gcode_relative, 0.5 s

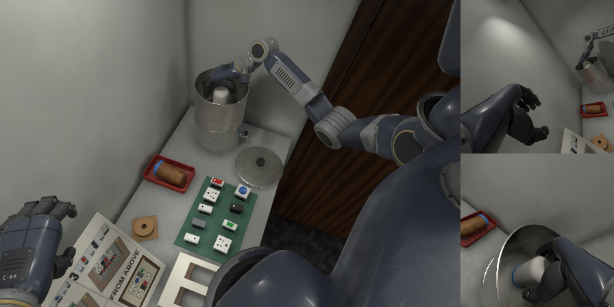R 644 -212 943, 0 0 -100, 83 56 0, 73, tips 15 2 124, 21 90 125, 4 91 126, -12 91 122, -28 91 109. L 355 342 1184, 44 -25 -86, -74 43 -51, 43, tips 15 -18 124, 21 -76 125, 4 -76 125, -13 -77 122, -27 -79 110. Base. Camera 100 284 1638, 40 -43 -81, -64 -76 9

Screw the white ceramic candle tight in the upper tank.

T1 G91 G1 X-2.2 Y-1.3 Z0.4 A-0.1 B0.1 C16.5 S73.3
